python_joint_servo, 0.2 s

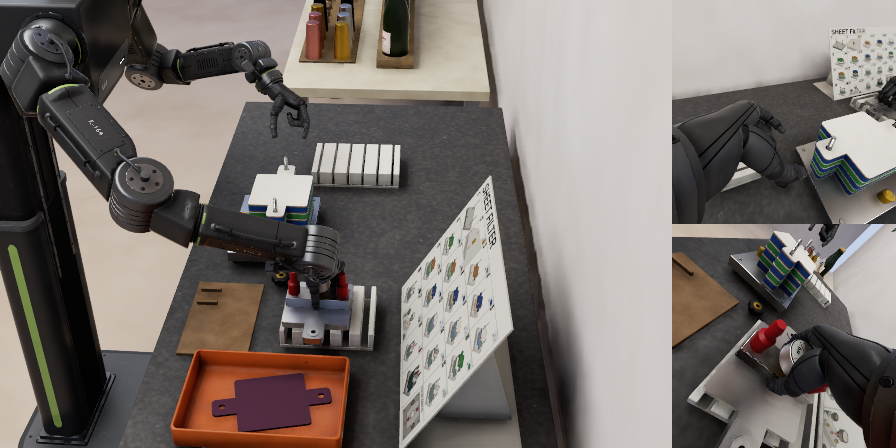R joints 54 41 -66 51 109 -71 -95, 545 -287 866, 0 0 -100, 2 100 0, 31, tips 15 21 105, 20 64 105, 3 64 105, -10 75 102, -23 76 91. L joints -6 33 -6 123 51 -59 34, 441 159 964, 0 -64 -77, -100 0 0, 35, tips 13 -6 105, 13 -72 106, 5 -36 62, -8 -34 56, -18 -32 50. Torso joints 821. Base. Camera 698 -1558 1882, -8 83 -56, 100 8 -1
right.servo_j([0.940, 0.714, -1.158, 0.884, 1.903, -1.236, -1.652])
right.gripper.move(0.031)
right.move_thumb(0.015, 0.021, 0.105)
right.move_index(0.020, 0.064, 0.105)
right.move_middle(0.003, 0.064, 0.105)
right.move_ring(-0.010, 0.075, 0.102)
right.move_little(-0.023, 0.076, 0.091)
left.servo_j([-0.101, 0.581, -0.097, 2.142, 0.885, -1.022, 0.602])
left.gripper.move(0.035)
left.move_thumb(0.013, -0.006, 0.105)
left.move_index(0.013, -0.072, 0.106)
left.move_middle(0.005, -0.036, 0.062)
left.move_ring(-0.008, -0.034, 0.056)
left.move_little(-0.018, -0.032, 0.050)
torso.move(0.821)
base.move(0.000, 0.000, 0.000)

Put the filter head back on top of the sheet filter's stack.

right.servo_j([0.938, 0.716, -1.158, 0.889, 1.904, -1.235, -1.650])
right.gripper.move(0.015)
right.move_thumb(0.018, 0.051, 0.093)
right.move_index(0.020, 0.050, 0.102)
right.move_middle(0.003, 0.051, 0.100)
left.servo_j([-0.103, 0.581, -0.096, 2.143, 0.886, -1.022, 0.602])
left.gripper.move(0.036)
left.move_index(0.013, -0.071, 0.106)
left.move_ring(-0.008, -0.033, 0.056)
left.move_little(-0.017, -0.032, 0.050)
